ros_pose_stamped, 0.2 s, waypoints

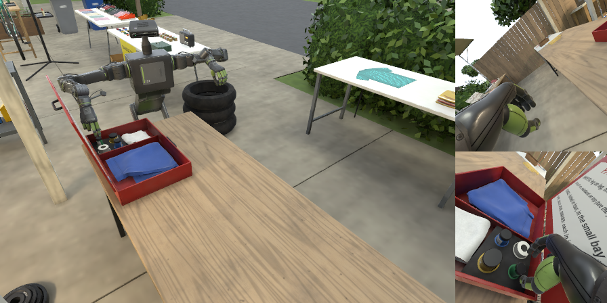R 530 -447 116, 2 -1 -100, 100 0 2, 48, tips 15 16 124, 24 78 126, 6 78 125, -10 40 66, -22 39 59. L 431 334 206, 34 6 -94, -92 -17 -34, 24, tips 15 -27 125, 21 -66 125, 4 -66 125, -12 -67 122, -28 -68 110. Base. Camera 1971 -434 890, -72 39 -58, 47 88 0
right_pose: {position: {x: 0.5299, y: -0.4468, z: 0.1158}, orientation: {x: 0.707, y: 0.707, z: 0.005, w: 0.009}}
right_gripper: {position: 0.0476}
right_thumb: {thumb_x: 0.0151, thumb_y: 0.0157, thumb_z: 0.1243}
right_index: {index_x: 0.0239, index_y: 0.0783, index_z: 0.1258}
right_middle: {middle_x: 0.0064, middle_y: 0.0783, middle_z: 0.1255}
right_ring: {ring_x: -0.0096, ring_y: 0.0401, ring_z: 0.0657}
right_little: {little_x: -0.0215, little_y: 0.0388, little_z: 0.0594}
left_pose: {position: {x: 0.4309, y: 0.3338, z: 0.2055}, orientation: {x: -0.755, y: 0.632, z: -0.113, w: 0.132}}
left_gripper: {position: 0.0241}
left_thumb: {thumb_x: 0.0150, thumb_y: -0.0272, thumb_z: 0.1246}
left_index: {index_x: 0.0209, index_y: -0.0662, index_z: 0.1254}
left_middle: {middle_x: 0.0042, middle_y: -0.0664, middle_z: 0.1250}
left_ring: {ring_x: -0.0125, ring_y: -0.0666, ring_z: 0.1218}
left_little: {little_x: -0.0278, little_y: -0.0684, little_z: 0.1095}
base: {forward: 0.0000, left: 0.0000, turn_left: 0.000}

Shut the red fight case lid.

right_pose: {position: {x: 0.5288, y: -0.4447, z: 0.1388}, orientation: {x: 0.704, y: 0.710, z: 0.018, w: 0.019}}
right_gripper: {position: 0.0501}
right_thumb: {thumb_x: 0.0152, thumb_y: 0.0141, thumb_z: 0.1243}
right_index: {index_x: 0.0239, index_y: 0.0794, index_z: 0.1257}
right_middle: {middle_x: 0.0064, middle_y: 0.0794, middle_z: 0.1254}
right_ring: {ring_x: -0.0097, ring_y: 0.0394, ring_z: 0.0661}
right_little: {little_x: -0.0213, little_y: 0.0388, little_z: 0.0594}
left_pose: {position: {x: 0.4308, y: 0.3338, z: 0.2056}, orientation: {x: -0.755, y: 0.632, z: -0.114, w: 0.132}}
left_gripper: {position: 0.0240}
left_thumb: {thumb_x: 0.0150, thumb_y: -0.0273, thumb_z: 0.1246}
left_index: {index_x: 0.0209, index_y: -0.0667, index_z: 0.1249}
left_middle: {middle_x: 0.0042, middle_y: -0.0665, middle_z: 0.1249}
left_ring: {ring_x: -0.0125, ring_y: -0.0668, ring_z: 0.1218}
left_little: {little_x: -0.0277, little_y: -0.0686, little_z: 0.1095}
base: {forward: 0.0000, left: 0.0000, turn_left: 0.001}
